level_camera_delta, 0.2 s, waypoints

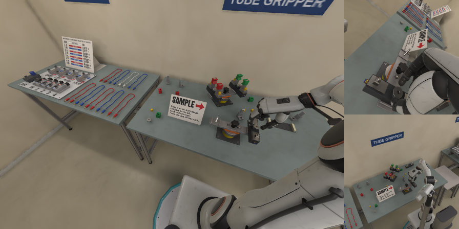R 452 496 354, 0 100 0, -91 0 41, 18, tips 22 39 176, 22 95 177, 9 61 103, -14 57 92, -30 56 83. Base. Camera 643, 0 76 65, 100 0 0

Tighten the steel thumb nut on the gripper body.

R499506501500500500507t499495500i499504500m500500502r500500501l500499501 B500500500
